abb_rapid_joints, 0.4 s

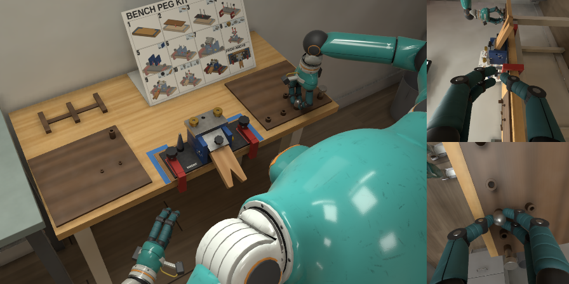R joints 59 70 -53 97 76 -81 50, 482 -340 35, 4 -1 -100, 98 -19 4, 11, tips 0 -14 145, 12 16 146, -12 11 146. L joints -16 51 -16 112 -14 37 44, 316 212 48, 62 -79 1, 2 0 -100, 6, tips 0 12 145, 12 -11 147, -12 -11 146. Torso joints 460. Base. Camera -166 425 934, 54 -37 -75, -53 -85 3
T_ROB_R: MoveAbsJ [59.2,69.8,-52.6,97.1,76.3,-81.0,50.0], vmax, fine, tool0;
T_ROB_R: g_MoveTo 10.7;
T_ROB_R: Set_thumb [0.0,-14.2,144.8];
T_ROB_R: Set_index [11.5,16.0,146.3];
T_ROB_R: Set_middle [-11.5,11.4,146.3];
T_ROB_L: MoveAbsJ [-15.6,51.2,-15.7,111.9,-14.4,36.5,44.2], vmax, fine, tool0;
T_ROB_L: g_MoveTo 6.3;
T_ROB_L: Set_thumb [0.0,12.3,145.4];
T_ROB_L: Set_index [11.5,-11.2,146.5];
T_ROB_L: Set_middle [-11.5,-10.8,146.5];
Set_torso [460.3];
Set_base [0.0,0.0,0.0];

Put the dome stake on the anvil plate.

T_ROB_R: MoveAbsJ [61.4,70.5,-51.4,99.1,78.0,-84.3,51.6], vmax, fine, tool0;
T_ROB_R: g_MoveTo 0.0;
T_ROB_R: Set_thumb [0.0,-2.0,139.1];
T_ROB_R: Set_index [11.5,5.1,142.4];
T_ROB_R: Set_middle [-11.5,0.7,142.4];
T_ROB_L: MoveAbsJ [-15.6,51.2,-15.8,111.9,-14.4,36.5,44.2], vmax, fine, tool0;
T_ROB_L: g_MoveTo 7.1;
T_ROB_L: Set_thumb [0.0,12.0,145.5];
T_ROB_L: Set_index [11.5,-11.5,146.6];
T_ROB_L: Set_middle [-11.5,-10.8,146.7];
Set_base [0.2,0.0,0.0];
